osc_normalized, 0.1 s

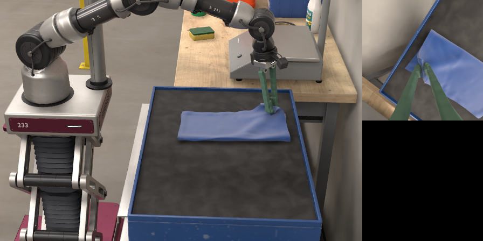R 174 711 1020, 3 18 -98, 73 -67 -10, 4. Camera 1754 523 1889, -86 -4 -51, -5 100 0

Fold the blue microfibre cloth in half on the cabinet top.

[-0.034, 0.016, -0.039, 0.000, 0.000, 0.000, 0.95]
